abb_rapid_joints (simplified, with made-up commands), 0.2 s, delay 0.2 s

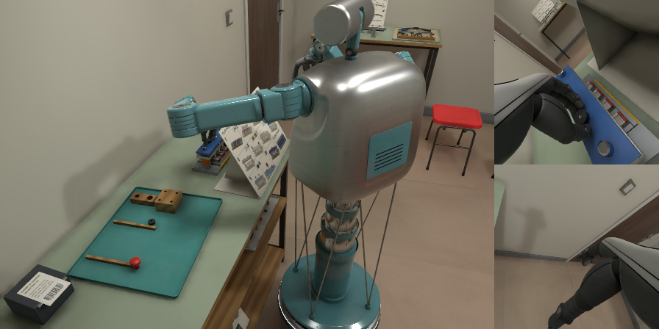R joints 48 18 -23 116 20 -112 30, 515 -181 242, 0 0 -100, 100 0 0, 96, tips 15 -12 123, 21 106 124, 4 106 125. L joints 82 73 -94 99 106 -42 -39, 466 330 120, 0 1 -100, -59 81 0, 29, tips 15 -25 124, 24 -69 125, 6 -68 125. Torso joints 346. Base. Camera -771 836 898, 72 -40 -57, -50 -86 -3
T_ROB_R: MoveAbsJ [48.0,17.7,-22.6,115.6,20.1,-112.3,30.1], v10, fine, tool0;
T_ROB_R: g_MoveTo 96.0;
T_ROB_R: Set_thumb [15.1,-11.9,123.1];
T_ROB_R: Set_index [21.2,105.6,124.3];
T_ROB_R: Set_middle [4.1,106.2,125.3];
T_ROB_L: MoveAbsJ [81.6,72.8,-93.7,99.3,105.9,-42.4,-38.9], v10, fine, tool0;
T_ROB_L: g_MoveTo 28.6;
T_ROB_L: Set_thumb [15.1,-25.0,124.3];
T_ROB_L: Set_index [23.8,-68.7,125.2];
T_ROB_L: Set_middle [6.3,-68.4,125.1];
Set_torso [346.0];
Set_base [0.0,0.0,0.0];

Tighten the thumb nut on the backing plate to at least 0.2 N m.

T_ROB_L: MoveAbsJ [81.6,73.0,-93.7,99.5,105.7,-42.0,-38.0], v10, fine, tool0;
T_ROB_L: g_MoveTo 22.3;
T_ROB_L: Set_thumb [15.1,-29.0,124.3];
T_ROB_L: Set_index [23.8,-65.2,125.2];
T_ROB_L: Set_middle [6.3,-64.4,125.1];
